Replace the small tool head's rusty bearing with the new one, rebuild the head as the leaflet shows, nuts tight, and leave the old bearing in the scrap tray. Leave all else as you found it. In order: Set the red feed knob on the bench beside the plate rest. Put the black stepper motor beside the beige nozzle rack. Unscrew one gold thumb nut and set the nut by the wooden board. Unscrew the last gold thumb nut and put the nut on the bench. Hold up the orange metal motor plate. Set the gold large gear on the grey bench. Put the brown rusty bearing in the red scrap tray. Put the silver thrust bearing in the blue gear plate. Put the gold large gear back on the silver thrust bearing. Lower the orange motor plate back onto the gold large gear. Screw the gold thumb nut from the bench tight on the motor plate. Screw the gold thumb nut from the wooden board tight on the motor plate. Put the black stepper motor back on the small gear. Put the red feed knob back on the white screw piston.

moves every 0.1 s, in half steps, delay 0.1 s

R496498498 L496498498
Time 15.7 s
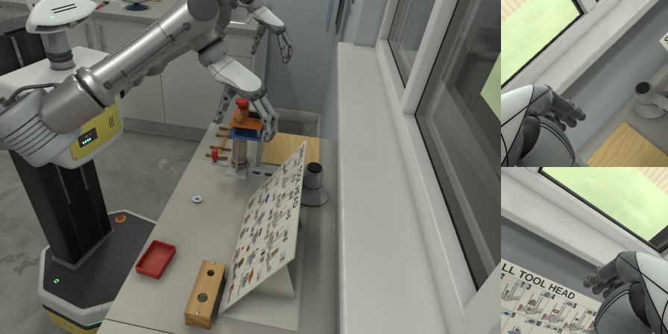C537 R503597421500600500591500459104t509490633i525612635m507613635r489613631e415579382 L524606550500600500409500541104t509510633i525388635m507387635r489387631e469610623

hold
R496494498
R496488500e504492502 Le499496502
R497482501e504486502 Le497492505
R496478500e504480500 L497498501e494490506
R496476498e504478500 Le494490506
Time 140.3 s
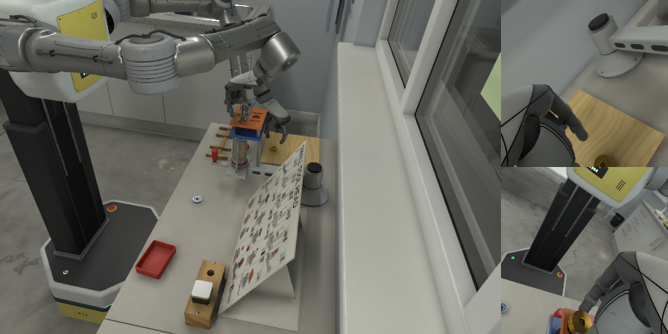C537 R500628485500600500415500552014t515529634i517571636m507549567r489547560e454567425 L536683541500600500415500552027t514480634i517419635m507453580r489456571e478582619

R498498499
Ri500503500m500499502r500499502
R498498499500514500500t500500501m500499506r500498505
R496498498500538500500m500498508r500499506e488494476
R495498497500568500500t500501500m500499508r500499506
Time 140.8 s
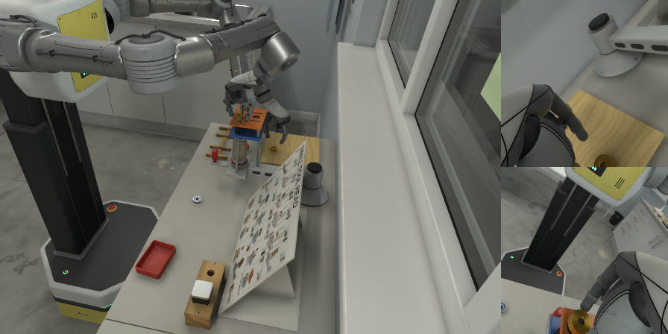C537 R500628485500600500417500555020t514526634i516576635m507548570r489546562e454567425 L536683541500600500415500552027t514480634i517419635m507453580r489456571e478582619

R496498495501594498500m499500506r500499505e457478427
R496498495501612498500r500498504
R497496496501618498500i500499500m500500502r500499503e435452422
R496496498503610499500m500500502
R497496501504598497500r500500501e452426470
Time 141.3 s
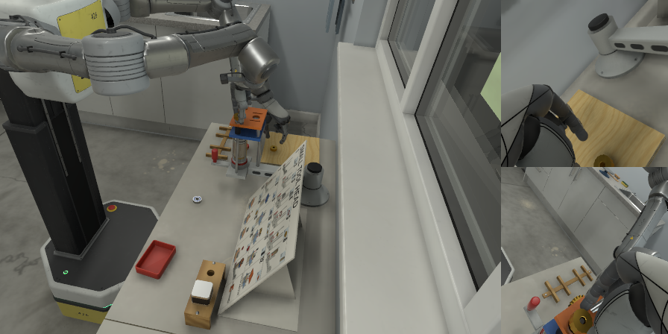C537 R500628485499600498484502599019t515527634i516576636m507547579r489544570e442559408 L536683541500600500415500552027t514480634i517419635m507453580r489456571e478582619

R497498501502588496500
R497496501502574496500e476402524
R496496500502560496500
R496496500501552498500e492460516
R493498501500550500500
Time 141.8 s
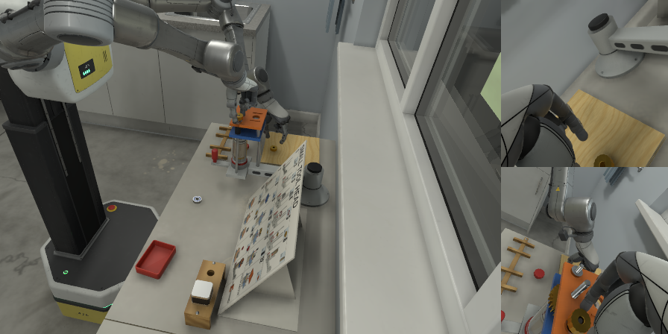C537 R500628485499600499555501584018t515527634i517575636m507547580r489544571e433536408 L536683541500600500415500552027t514480634i517419635m507453580r489456571e478582619

R494502499501558498500
R496502498501578498500
R498498499501598498500
R499496502501610498500e540528531
R498498504499614497500
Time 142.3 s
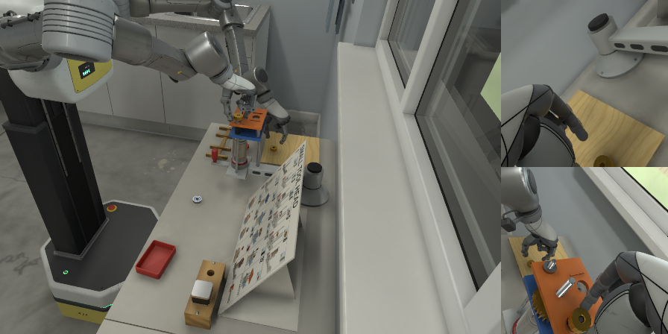C537 R500628485498600500594502535018t515527634i517575636m507547580r489544571e433544404 L536683541500600500415500552027t514480634i517419635m507453580r489456571e478582619

R498498504498616499500e562492587
R496500503497618501500
R497498501496618500500e559488611
R496498500495612502500
R495498502495598502500
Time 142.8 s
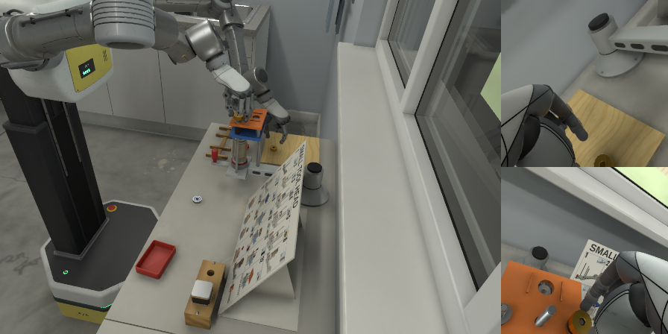C537 R500628485500600502578501437018t515527634i517575636m507547580r489544571e447544423 L536683541500600500415500552027t514480634i517419635m507453580r489456571e478582619

R494498499496580503500e530504571
R494500499497546501500
hold
hold
R496498498499500502500t500501500i500497500
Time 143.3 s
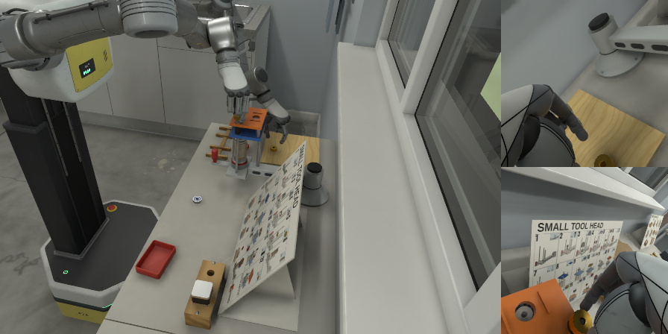C537 R500628485501600501532500405018t515527634i517575636m507547580r489544571e453544436 L536683541500600500415500552027t514480634i517419635m507453580r489456571e478582619

Rt501504500i500494500
hold
Rt501504501i500494500
Rt501503500i500499499
Rt500501500
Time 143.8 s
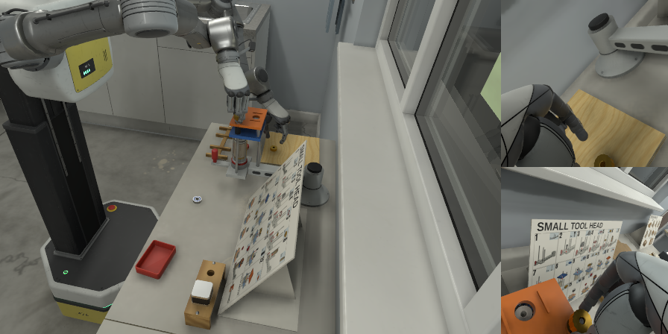C537 R500628485500600500532500405013t515530634i516571636m507547580r489544571e453544437 L536683541500600500415500552027t514480634i517419635m507453580r489456571e478582619

Rt500505499i501492498m500500499r500500499
Rt501510497i502486497m500500497r500500497
R496498498500494500500t501514496i502482495m500500496
R496498498500474500500t501513496m500500496r500500497
R496498498500450500500t501513496m500500497r500500497
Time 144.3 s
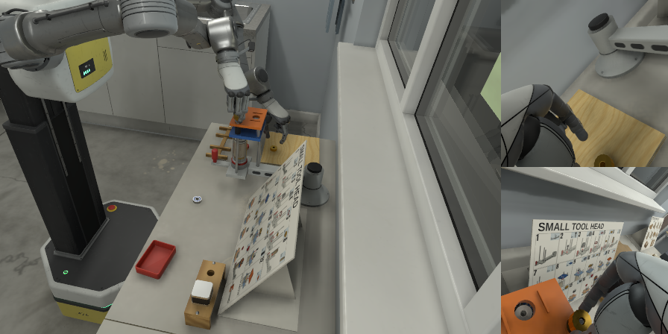C537 R500628485500600500535500406010t515532634i516569636m507547577r489544569e453544437 L536683541500600500415500552027t514480634i517419635m507453580r489456571e478582619

R496498498502420501500t501513496m500500497r500500497
R496498498502396501500t501513496m500500497r500500497e463502417
R496498498503384499500t501513497m500500497r500501497
R496496498503382499500t501514497m500500497r500501497e443514398
R496498498503382499500t501514497m500500497r500501497
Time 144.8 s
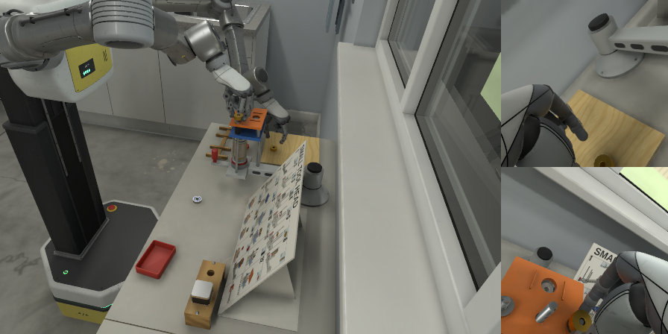C537 R500628485499600499592501462011t515531634i516569635m507547572r489544564e446544420 L536683541500600500415500552027t514480634i517419635m507453580r489456571e478582619

R496498500503384499500t501514496m500500497e443512420
R496498498503384499500t501514496m500501497r500501498
R495498497504388502500t501513496e464472474
R496498498504412500500t501513496m500501499r500502499e482448508
R498498499504438500500t500512497
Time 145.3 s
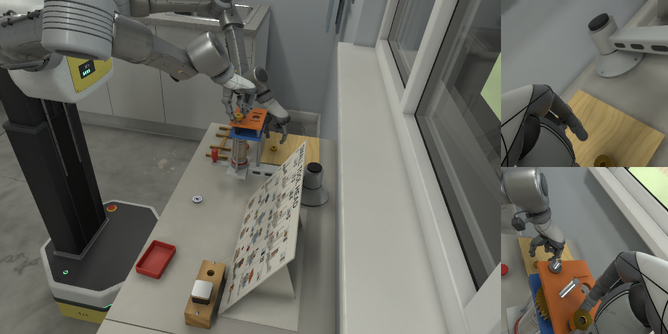C537 R500628485499600498581502559011t516532634i516570636m507548568r489546560e433543404 L536683541500600500415500552027t514480634i517419635m507453580r489456571e478582619

R498496499503450499500t500512497e504444543
R499496497501454498500t500513497e511480526
R498498499500450500500t500513496e515548485
R498498499499436502500t500513496
R496498498499424502500t500514496i502485496
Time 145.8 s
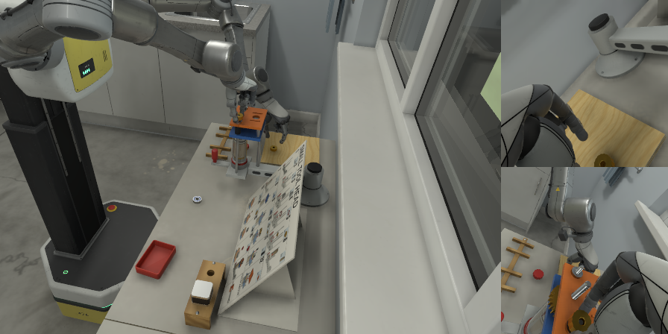C537 R500628485500600499546500589011t515531634i516569635m507548568r489547560e433536408 L536683542500600500415500552027t514480634i517419635m507453580r489456571e478582619

R496498498502412501500t500514496
R496498498501398503500t500514496
R496498500499386502500t500513496e567580561
R497498501499382502500t500513496i503484495
R497498501499390502500t500513496e566538594
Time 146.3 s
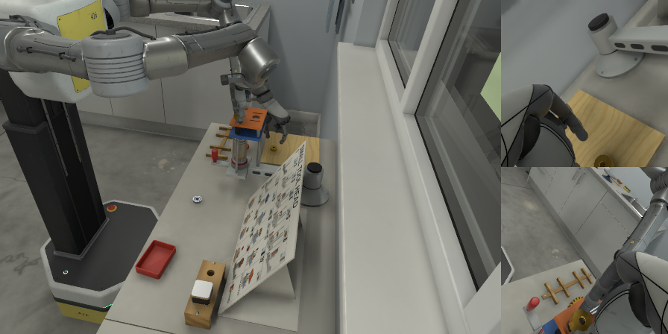C537 R500627485501600500461500592011t515532634i516569636m507548568r489547560e443561409 L536683541500600500415500552027t514480634i517419635m507453580r489456571e478582619

R496498498498404504500t500513496
R496496498496430503500t500514496
R496498498497464501500t500514496
Rt500514496
Rt500514496
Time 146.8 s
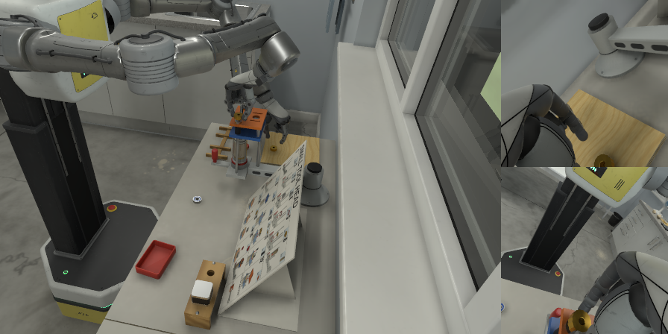C537 R500627485500600501415499552011t515531634i517568636m507548568r489547560e454567425 L536683541500600500415500552027t514480634i517419635m507453580r489456571e478582619

Rt500514496
Rt500514496
R498496499t500514496
R496494498498500499500t500514496
R496492498t501514496
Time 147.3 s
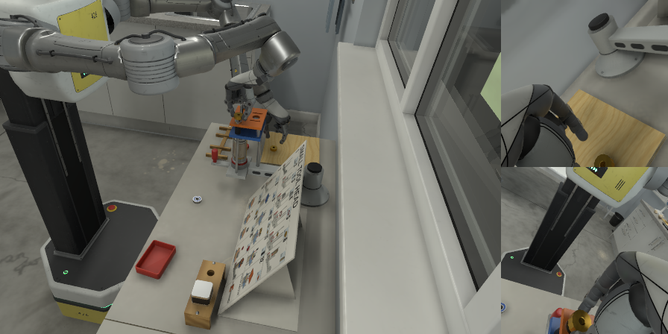C537 R500627485500600500415500552011t515531634i517568636m507548568r489547560e454567425 L536683541500600500415500552027t514480634i517419635m507453580r489456571e478582619

R496492498t501514496
R498492499t501514496
R498490499t501514497
R496488498t501514497
R496486498t501514496
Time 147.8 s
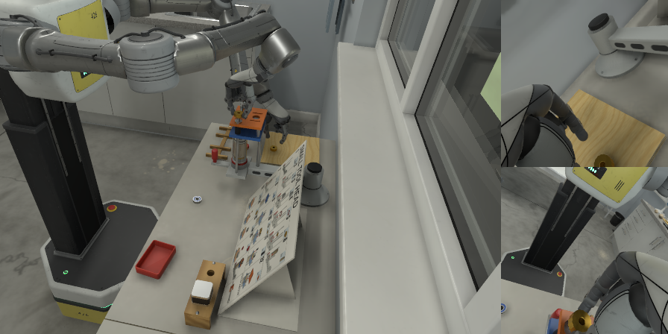C537 R500625485500600500415500552011t515531634i517568636m507548568r489547560e454566425 L536683541500600500415500552027t514480634i517419635m507453580r489456571e478582619

R496486498t501515496e502492508
R496486498t501515496e502490508
R498486499t501514496
R498488499t501514496
Rt501514496
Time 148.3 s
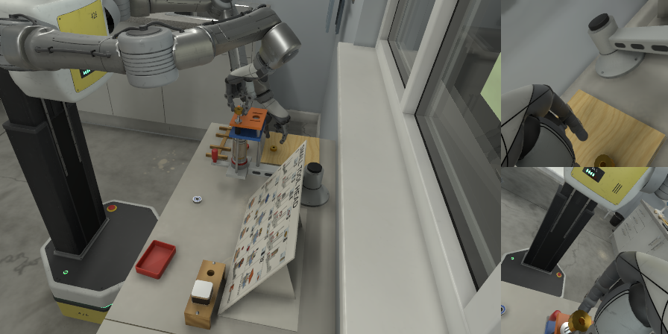C537 R500622485500600500415500552011t515531634i517568636m507548568r489547560e454563426 L536683541500600500415500552027t514480634i517419635m507453580r489456571e478582619

Rt501514496
Rt501514496
Rt501515496i501486496
R494498494500504500500t501515496
R491498486500510500500t501514496i502486496
R489496474500518500500t501514496
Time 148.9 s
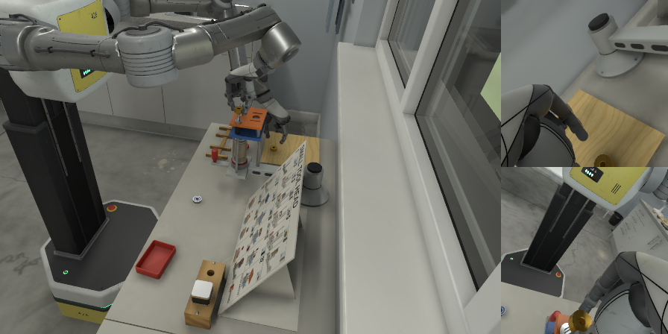C537 R500622485500600500416500554011t515531634i516569636m507548568r489547560e453563425 L536683541500600500415500552027t514480634i517419635m507453580r489456571e478582619

R487496461500526500500t501514496
R484496453500534500500t501514496
R483496450502536501500t501514496e462490444
R483498450502536501500t501514496e459492444
R484500453500538500500t501514496e458494446
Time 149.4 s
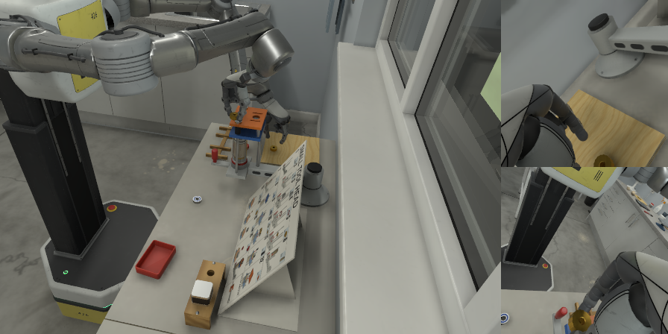C537 R497621474500600500433500574011t515531634i517569636m507548568r489547560e446562413 L536683541500600500415500552027t514480634i517419635m507453580r489456571e478582619

R486506458500538500500t501514496
R487514464501538498500t501514496
R488522471501538498500t501514496
R488526476500538500500t501514496
R492532482502538501500t501514496
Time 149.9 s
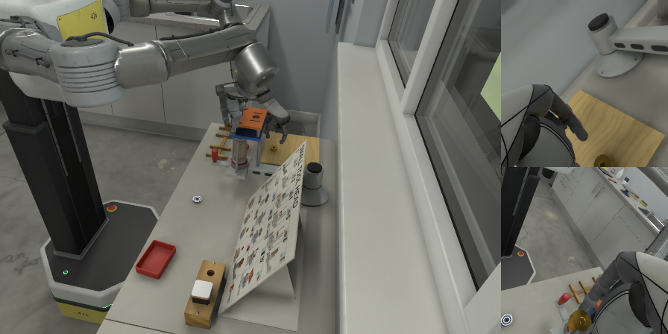C537 R494625465500600499462501593011t515531634i517569636m507548568r489547560e435561399 L536683541500600500415500552027t514480634i517419635m507453580r489456571e478582619

R493540487502536501500t501514496e475510475
R493544492501536498500t501514496e479506480
R493548496499538497500t501514496e482504483
R493550496500538500500t501514496
R495550497500538500500t501514496
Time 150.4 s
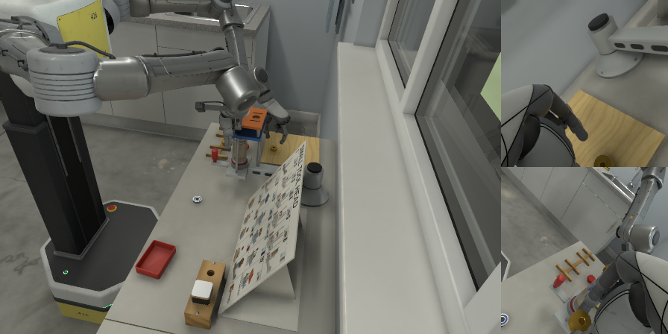C537 R493637462499600500495500600011t515531634i517569636m507548568r489547560e427562392 L536683541500600500415500552027t514480634i517419635m507453580r489456571e478582619

R495550497501538498500t501514496
R495550497499538497500t501514496
R495550497499538497500t501514496
R495550497499538497500t501514496e498496499
R495550497501538498500t501514496e504490505
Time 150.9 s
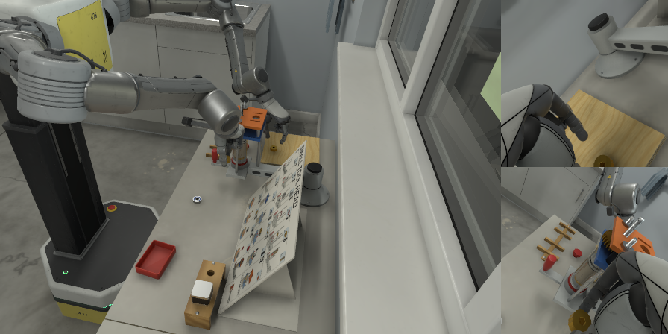C537 R492651461499600500530501595011t515531634i517569636m507548568r489547560e424563389 L536683541500600500415500552027t514480634i517419635m507453580r489456571e478582619

R495550497499536497500t501514496e510490510
R496550495499536497500t501514496e507508504
R494550499501536498500t501514496e495546488
R491550500501536498500t501514496e483586477
R492552498501538498500t501514496e472610472
